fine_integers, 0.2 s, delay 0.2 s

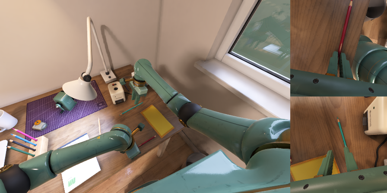R 541 -132 98, -5 26 -96, 99 14 -1, 26. L 320 -52 16, 4 -24 -97, -99 -16 0, 6. Base. Head -22 50. Camera 136 -29 626, 59 -24 -77, -38 -93 0
54113,-13166,9770,-19115,-22078,-2444,2643,31951,-5212,1637,22610,-19298,2713,643,0,0,0,-3874,8730

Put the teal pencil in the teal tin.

55949,-13404,5752,-18596,-22890,-2270,2643,31943,-5214,1648,22606,-19301,2731,43,0,-7,1,-3871,8731
